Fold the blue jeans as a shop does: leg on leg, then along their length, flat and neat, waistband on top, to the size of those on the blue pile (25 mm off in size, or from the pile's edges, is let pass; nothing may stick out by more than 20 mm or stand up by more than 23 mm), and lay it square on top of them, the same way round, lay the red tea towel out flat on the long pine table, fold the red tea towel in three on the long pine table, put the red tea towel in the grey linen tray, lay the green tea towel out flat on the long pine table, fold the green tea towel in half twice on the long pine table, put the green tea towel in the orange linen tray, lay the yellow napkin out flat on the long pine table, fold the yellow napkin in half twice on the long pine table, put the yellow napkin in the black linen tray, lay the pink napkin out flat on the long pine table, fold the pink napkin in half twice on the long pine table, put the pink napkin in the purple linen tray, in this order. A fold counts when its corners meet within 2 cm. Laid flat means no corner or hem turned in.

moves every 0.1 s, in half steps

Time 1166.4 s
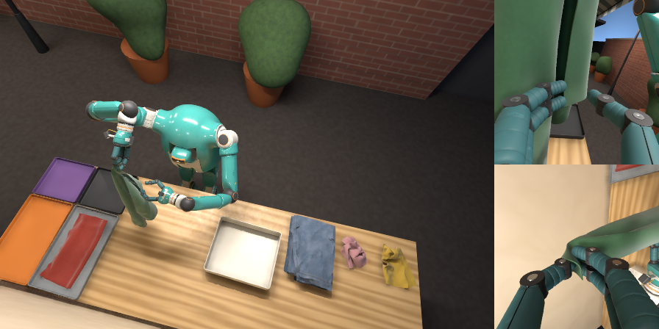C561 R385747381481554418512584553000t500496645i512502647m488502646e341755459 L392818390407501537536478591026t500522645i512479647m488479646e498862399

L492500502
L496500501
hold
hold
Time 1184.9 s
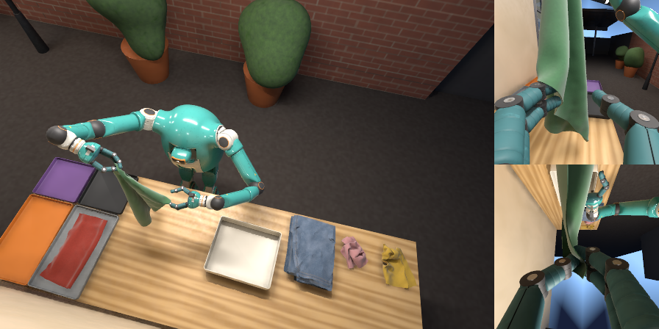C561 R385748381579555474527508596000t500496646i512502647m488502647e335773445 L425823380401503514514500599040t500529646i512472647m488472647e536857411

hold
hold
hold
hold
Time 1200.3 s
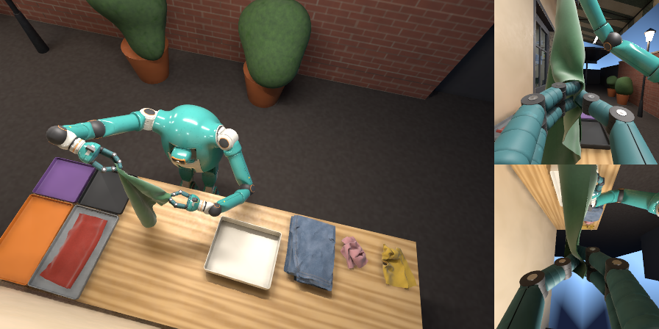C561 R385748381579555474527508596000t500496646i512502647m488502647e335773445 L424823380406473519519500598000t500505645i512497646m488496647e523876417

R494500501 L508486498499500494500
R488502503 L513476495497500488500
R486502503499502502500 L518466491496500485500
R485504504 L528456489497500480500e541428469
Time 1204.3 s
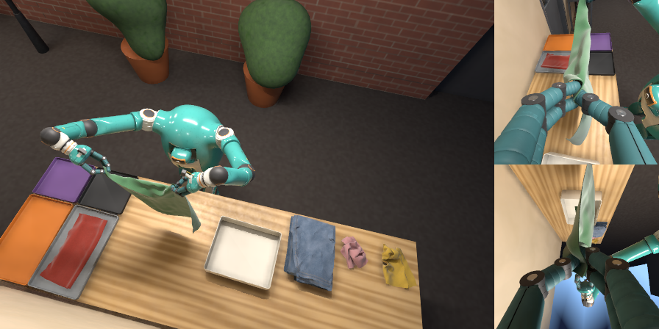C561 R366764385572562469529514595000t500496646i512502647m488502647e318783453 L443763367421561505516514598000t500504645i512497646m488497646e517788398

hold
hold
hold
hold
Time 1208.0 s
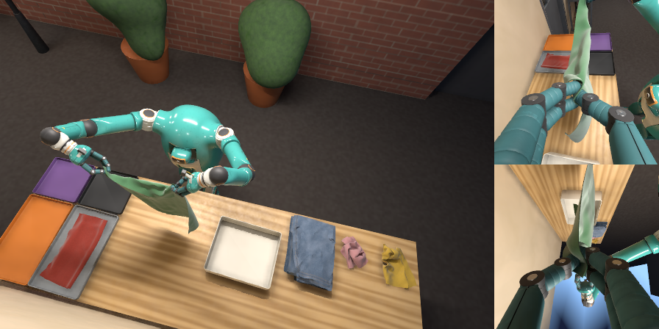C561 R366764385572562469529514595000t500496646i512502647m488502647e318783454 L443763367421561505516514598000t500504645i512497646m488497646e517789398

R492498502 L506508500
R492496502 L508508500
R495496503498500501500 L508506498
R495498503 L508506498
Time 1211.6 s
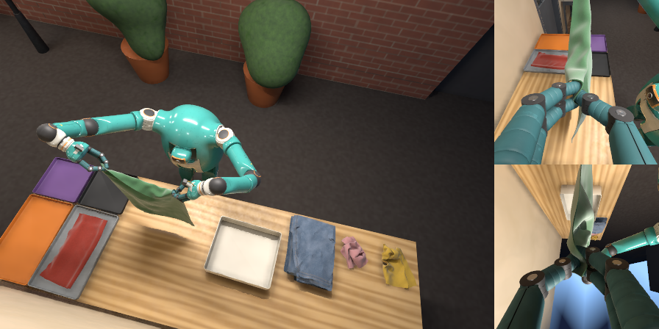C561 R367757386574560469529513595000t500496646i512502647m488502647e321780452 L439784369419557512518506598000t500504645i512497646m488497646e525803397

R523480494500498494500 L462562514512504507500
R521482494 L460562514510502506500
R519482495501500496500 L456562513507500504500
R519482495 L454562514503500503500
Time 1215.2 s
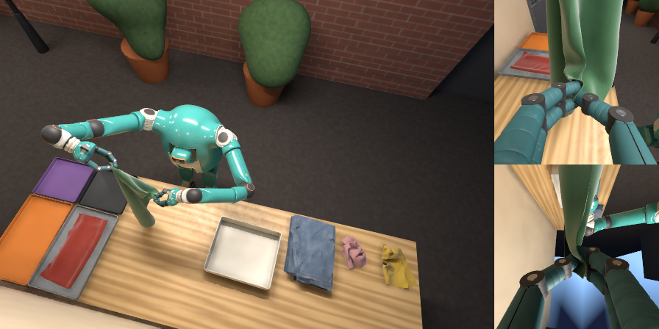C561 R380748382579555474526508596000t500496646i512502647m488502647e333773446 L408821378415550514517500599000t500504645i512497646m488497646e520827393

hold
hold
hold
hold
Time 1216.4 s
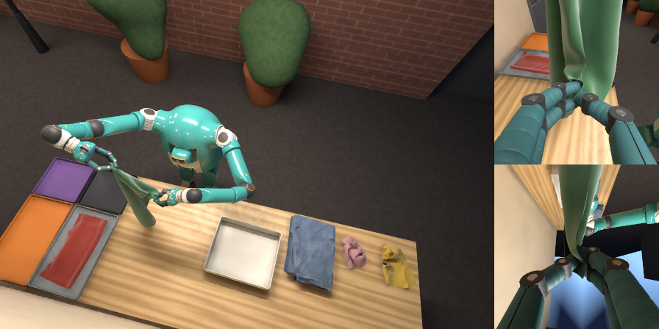C561 R380748382579555474526508596000t500496646i512502647m488502647e333773446 L408821378415550514517500599000t500504645i512497646m488497646e520827393

hold
hold
hold
hold
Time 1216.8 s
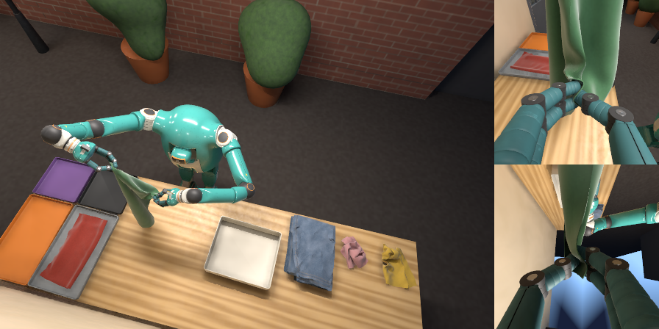C561 R380748382579555474526508596000t500496646i512502647m488502647e333773446 L408821378415550514517500599000t500504645i512497646m488497646e520827393

hold
hold
hold
hold
hold
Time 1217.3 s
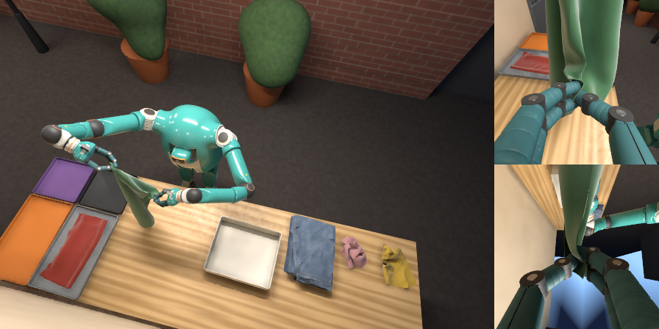C561 R380748382579555474526508596000t500496646i512502647m488502647e333773446 L408821378415550514517500599000t500504645i512497646m488497646e520827393

hold
hold
hold
hold
L494504501
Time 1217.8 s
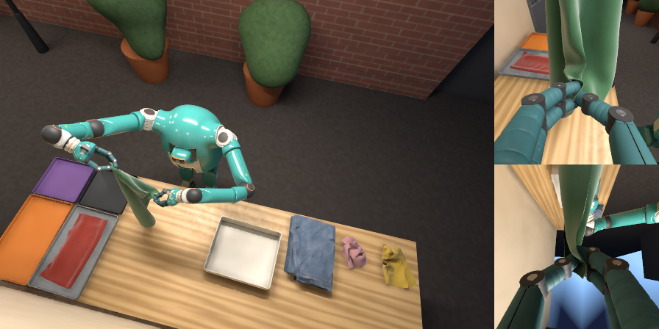C561 R380748382579555474526508596000t500496646i512502647m488502647e333773446 L408821378415550514517500599000t500504645i512497646m488497646e520827393

L488510503500498498500
L480514503499498494500
L474518505498500492500
L470520506500500492500
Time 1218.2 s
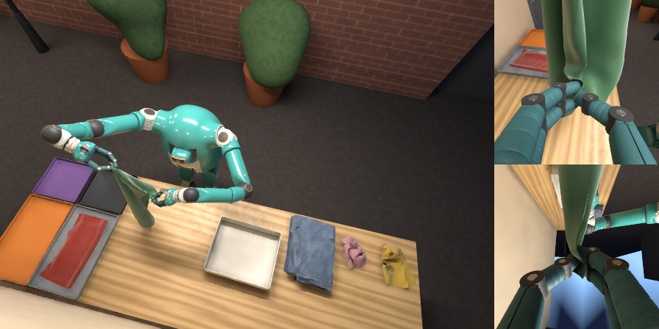C561 R380748382579555474526508596000t500496646i512502647m488502647e333773446 L404824378416553513516501599000t500504645i512497646m488497646e517826392

L473518507500500492500
L481512505498500494500
L487510505499500496500
L494506502
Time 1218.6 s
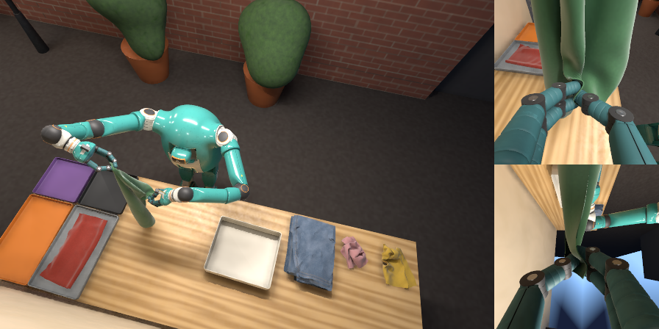C561 R380748382579555474526508596000t500496646i512502647m488502647e333773446 L400827380419557513516500599000t500504645i512497646m488497646e513826390

hold
R500498500 L500502500
hold
hold
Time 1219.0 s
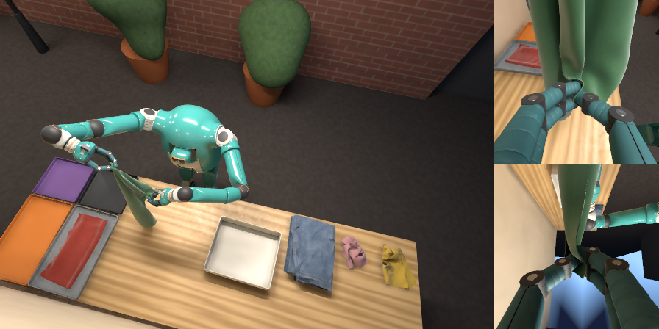C561 R380748382579555474526508596000t500496646i512502647m488502647e333773446 L399828380419557513516500599000t500504645i512497646m488497646e512826390

hold
hold
L501502502
hold
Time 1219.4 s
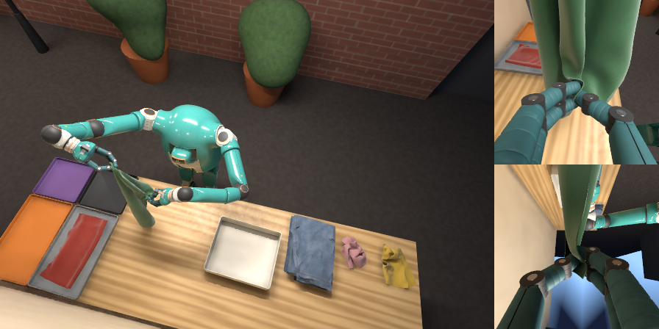C561 R380748382579555474526508596000t500496646i512502647m488502647e333773446 L399828380419557513516500599000t500504645i512497646m488497646e512826390

hold
hold
hold
hold
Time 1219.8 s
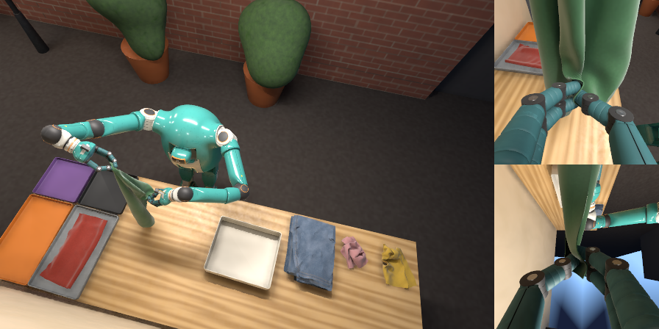C561 R380748382579555474526508596000t500496646i512502647m488502647e333773446 L400828380419557513516500599000t500504645i512497646m488497646e513826390

hold
hold
hold
L500500500t500483489i500512493m500512493
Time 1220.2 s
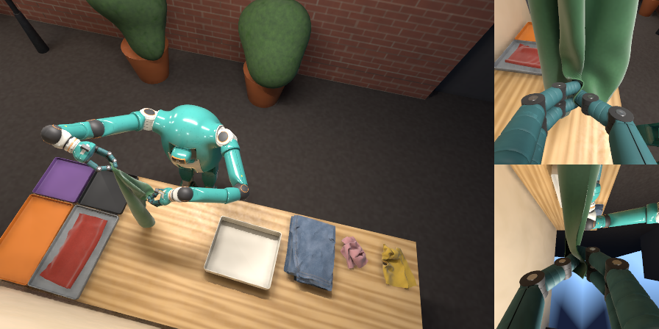C561 R380748382579555474526508596000t500496646i512502647m488502647e333773446 L400828380419557513516500599000t500504645i512497646m488497646e513826390

Lt500505498i500492499m500492499
Lt500524500i500477500m500480500
Lt500525501i500477501m500473501
Lt500526501i500475501m500476501
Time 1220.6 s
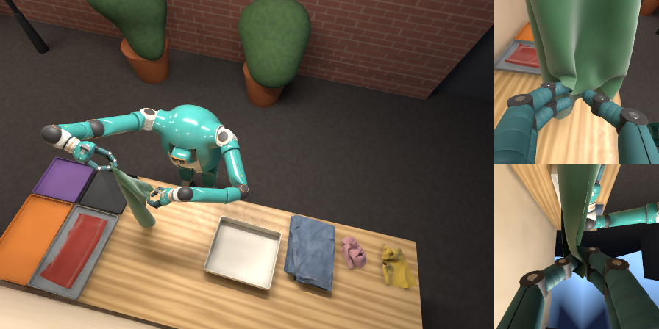C561 R380748382579555474526508596000t500496646i512502647m488502647e333773446 L400828380419557513516500599023t500521645i512481646m488481646e513826390

Lt500512500i500487500m500487500
Lt500505500i500494500m500495500
hold
L501502496t500499500
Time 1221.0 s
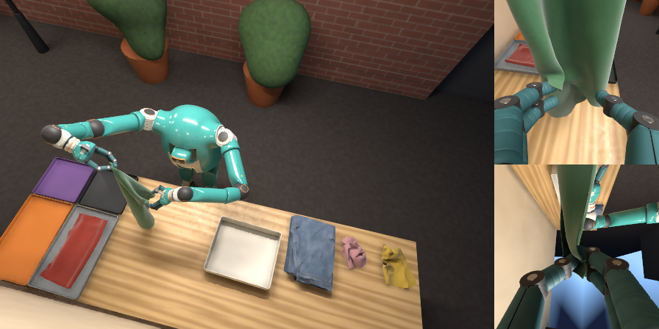C561 R380748382579555474526508596000t500496646i512502647m488502647e333773446 L400828380419557513516500599048t500533645i512468646m488469646e513826390

L504508491
L515512486
L528512480
L523508484
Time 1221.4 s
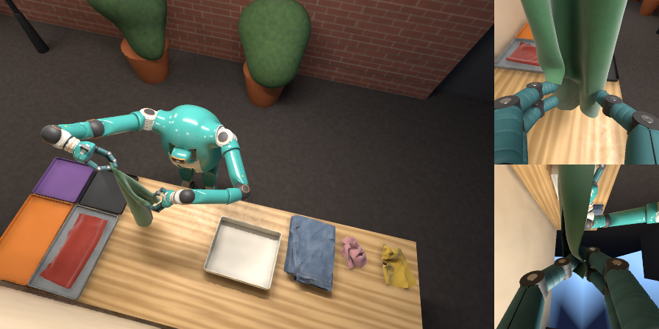C561 R380748382579555474526508596000t500496646i512502647m488502647e333773446 L403830377419557513516500599047t500532645i512468646m488468646e515827391

L509502494
hold
hold
hold
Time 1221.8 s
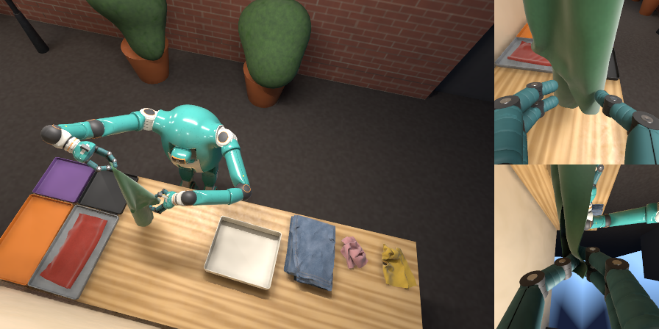C561 R380748382579555474526508596000t500496646i512502647m488502647e333773446 L404830376419557513516500599047t500532645i512468646m488468646e515828391

hold
hold
hold
hold
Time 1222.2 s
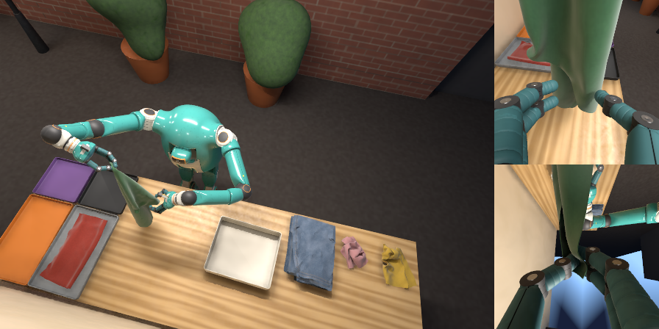C561 R380748382579555474526508596000t500496646i512502647m488502647e333773446 L404830376419557513516500599047t500532645i512468646m488468646e515828391

hold
hold
hold
hold
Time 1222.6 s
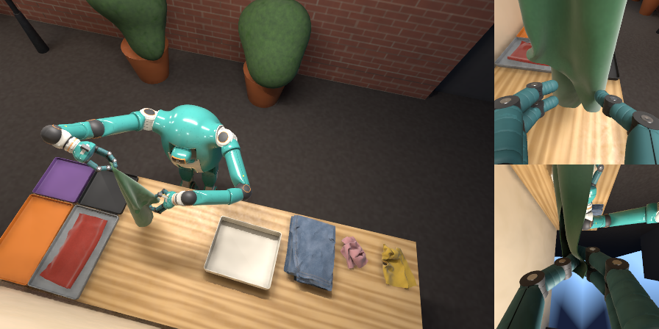C561 R380748382579555474526508596000t500496646i512502647m488502647e333773446 L404830376419557513516500599047t500532645i512468646m488468646e515828391

L510500498500500502500
L521500495501500504500
L537502490501500510500
L548500488502500514500
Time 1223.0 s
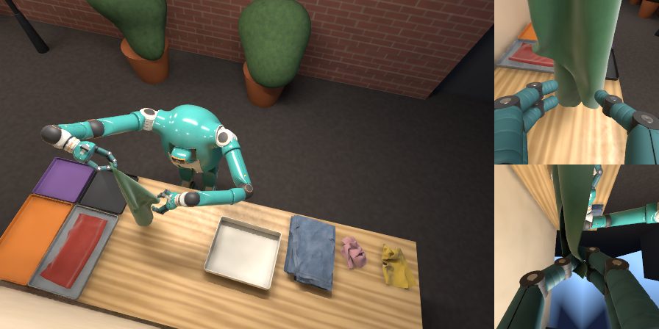C561 R380748382579555474526508596000t500496646i512502647m488502647e333773446 L408830375417554513516501599047t500532645i512468646m488468646e520830393

L556500485504500515500
L555496488503500518500
L545494490504500522500
L536492495504500524500
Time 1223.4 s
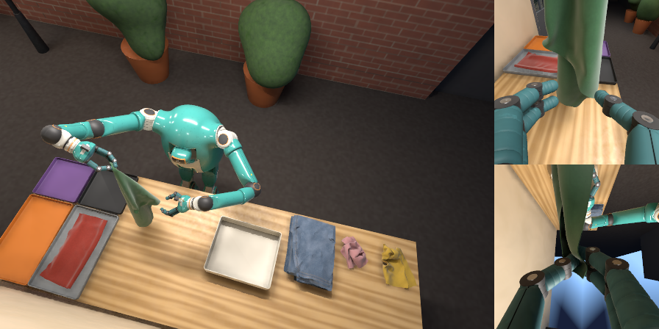C561 R380748382579555474526508596000t500496646i512502647m488502647e333773446 L419829373410542514516501599047t500532645i512468646m488468646e530837399

L530490496504500524500
L527490499504500524500
L523490502504502524500
L519490503504502524500
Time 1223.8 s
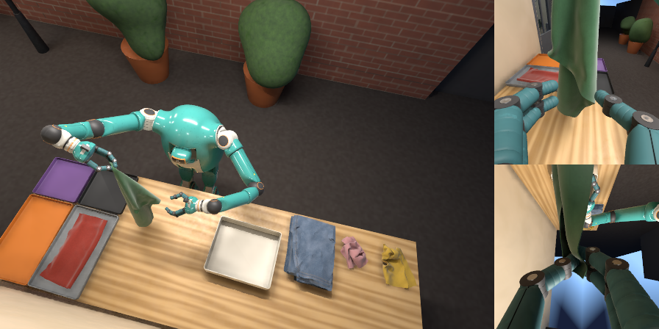C561 R380748382579555474526508596000t500496646i512502647m488502647e333773446 L425826373404525515516501599047t500532645i512468646m488468646e534846404

L513490503504500522500
L509492504505500519500
L505492505503500514500
L501496504500500508500
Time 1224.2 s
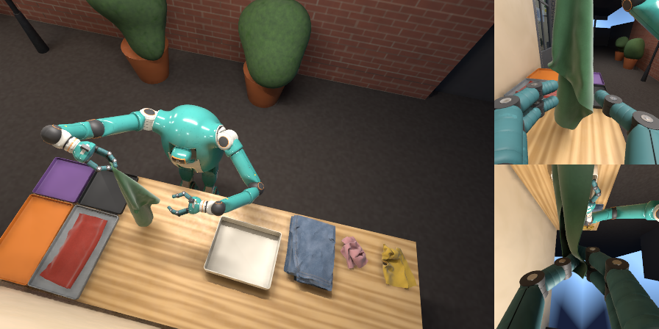C561 R380748382579555474526508596000t500496646i512502647m488502647e333773446 L428824373402511516516500599047t500532645i512468646m488468646e535853407

L499498502501500504500
L500500500
hold
hold
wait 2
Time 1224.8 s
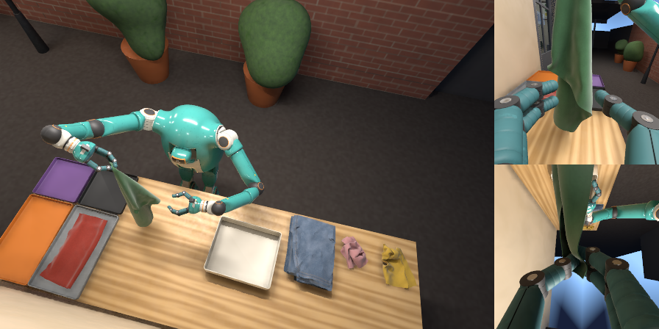C561 R380748382579555474526508596000t500496646i512502647m488502647e333773446 L428824374402509516516500599047t500532645i512468646m488468646e535854408

R500500502498498500500
R500500502496496501500
R503500503494494501500
R505500503490490502500
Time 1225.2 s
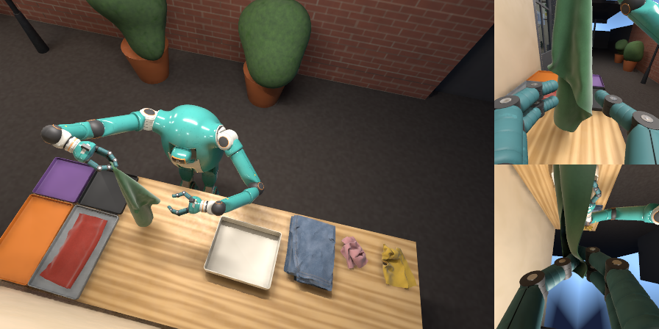C561 R380748383580555475523512597000t500496646i512502647m488502647e333773446 L428824374402509516516500599047t500532645i512468646m488468646e535854408

R505500503489488505500
R503500503487486505500
R503500505485486504500
R504500507485486504500
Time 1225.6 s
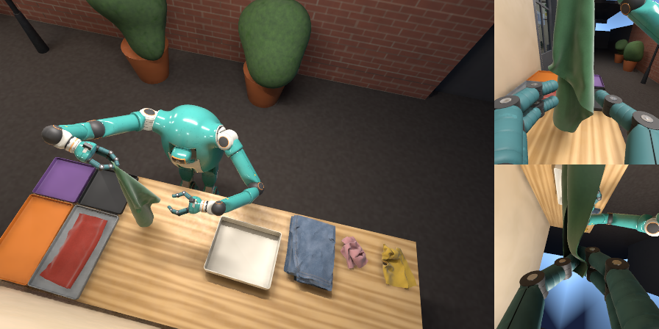C561 R381748384580555477512523597000t500496646i512502647m488503647e334773445 L428824374402509516516500599047t500532645i512468646m488468646e535854408

R504500507487486505500
R506500507487484505500
R507498504485484506500
R505498505485484506500
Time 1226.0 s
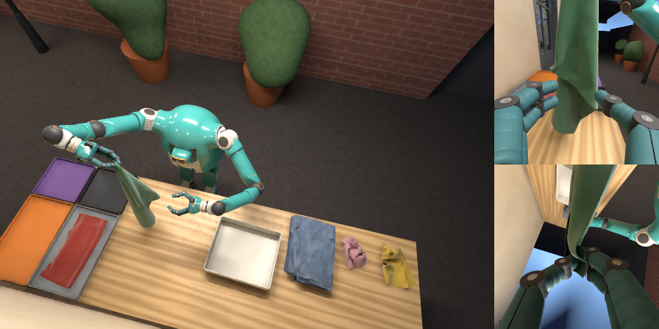C561 R382748385580556480500533594000t500496646i512502647m488503647e335773444 L428824374402509516516500599047t500532645i512468646m488468646e535854408

R505498505485486506500
R505500505486486503500
R505498505486486503500
R503500505489488505500
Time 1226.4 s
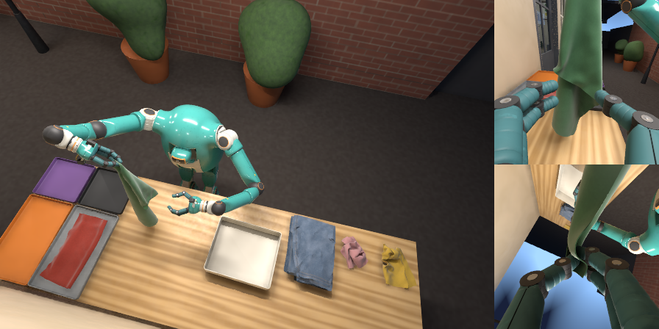C561 R383748386580557483489543590000t500496645i512501647m488503647e337773443 L428824374402509516516500599047t500532645i512468646m488468646e535854408

R503498505493492504500
R502500501494496502500
R502500499498498501500
hold
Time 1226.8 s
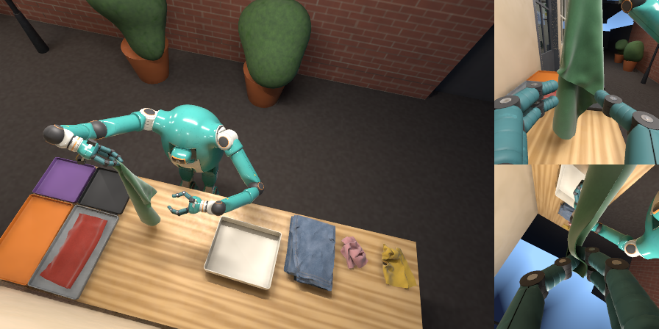C561 R384748387580557484486545588000t500496645i512501647m488503647e337772443 L428824374402509516516500599047t500532645i512468646m488468646e535854408

hold
hold
hold
hold
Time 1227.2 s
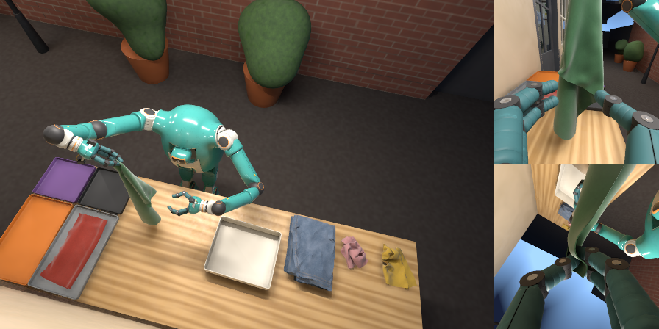C561 R384748387580558484486545588000t500496645i512501647m488503647e337772443 L428824374402509516516500599047t500532645i512468646m488468646e535854408

hold
hold
hold
hold
